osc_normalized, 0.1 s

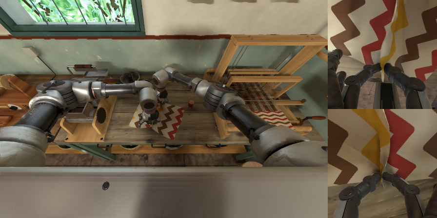R 621 16 898, 0 -2 -100, 34 94 -2, 0, tips 0 -11 145, 23 99 132, 0 6 147, -23 99 133. L 428 72 947, 0 1 -100, 0 -100 -1, 0, tips 0 10 145, 23 -78 145, 0 -7 147, -23 -78 145. Base. Head 0 56. Camera 120 0 1557, 56 0 -83, 0 -100 0

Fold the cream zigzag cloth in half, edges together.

[0.005, 0.002, 0.023, 0.000, 0.000, 0.000, 1.00, 0.000, 0.000, 0.000, 0.000, -0.010, 0.009, 0.000, 0.000, 0.000, 0.000, -0.017, 0.014, 0.000, 0.000, 0.000, 0.000, 0.000, 0.000, 1.00, 0.000, 0.000, 0.000, 0.000, 0.000, 0.000, 0.000, 0.000, 0.000, 0.000, 0.000, 0.000, 0.000, 0.000, 0.000, 0.000, 0.000]
